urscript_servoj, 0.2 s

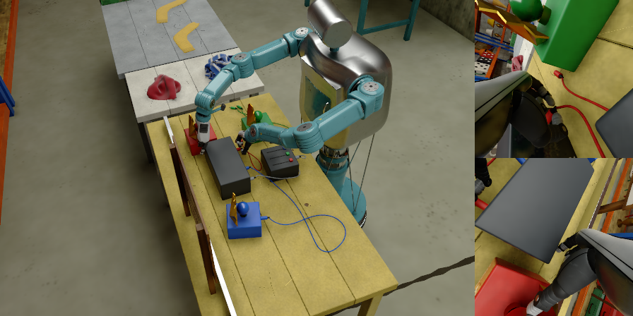R joints 90 8 -82 46 72 -75 -34, 646 -124 910, 4 -53 -85, 39 79 -47, 72, tips 15 -12 123, 15 105 124, 6 44 74. L joints 93 14 -115 91 66 -23 -10, 493 -62 831, 38 -4 -92, 11 99 0, 8, tips 18 -30 106, 18 -63 107, 6 -43 74. Torso joints 283. Base. Camera 1010 1196 2159, -26 -65 -71, -91 42 -6
servoj([1.5638, 0.1383, -1.4226, 0.7956, 1.2490, -1.3039, -0.5958]) # right
rq_move(65) # right
set_thumb([0.015, -0.012, 0.123]) # right
set_index([0.015, 0.105, 0.124]) # right
set_middle([0.006, 0.044, 0.074]) # right
servoj([1.6244, 0.2454, -2.0064, 1.5844, 1.1454, -0.3960, -0.1778]) # left
rq_move(233) # left
set_thumb([0.018, -0.030, 0.106]) # left
set_index([0.018, -0.063, 0.107]) # left
set_middle([0.006, -0.043, 0.074]) # left
set_torso([0.283])
set_base([0.000, 0.000, 0.0000])

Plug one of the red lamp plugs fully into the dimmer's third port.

servoj([1.5637, 0.1390, -1.4227, 0.7969, 1.2487, -1.3037, -0.5950]) # right
rq_move(64) # right
servoj([1.6228, 0.2449, -2.0040, 1.5862, 1.1402, -0.3994, -0.1738]) # left
rq_move(243) # left
set_thumb([0.018, -0.035, 0.106]) # left
set_index([0.018, -0.059, 0.107]) # left
set_middle([0.006, -0.044, 0.074]) # left
